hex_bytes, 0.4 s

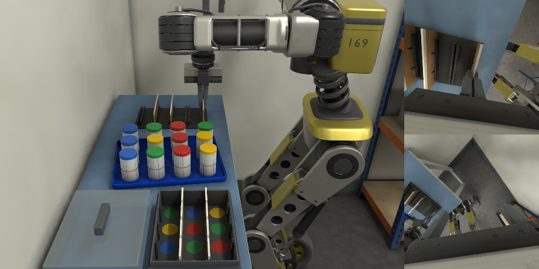R 44 266 1365, 0 100 0, 47 0 88, 110. L 7 480 1067, 1 100 0, 100 -1 2, 2. Base. Camera 533, 0 48 87, 100 -1 0

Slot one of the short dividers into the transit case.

80080080080080080000077880051F8087FF799FFF800800800
